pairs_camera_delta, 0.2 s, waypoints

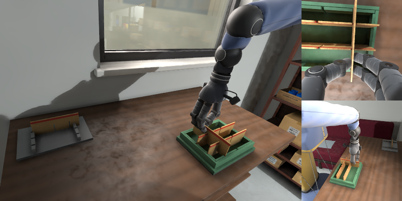R 199 92 636, -15 88 44, -84 12 -52, 0, tips 0 -10 176, 15 10 178, -15 11 177. Camera 447, 11 -88 -46

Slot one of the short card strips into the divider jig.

position x=+0 y=+4 z=+2 grip=+1 thumb thumb_x=+0 thumb_y=+11 thumb_z=-5 index index_x=+0 index_y=-8 index_z=-3 middle middle_x=+0 middle_y=-8 middle_z=-3
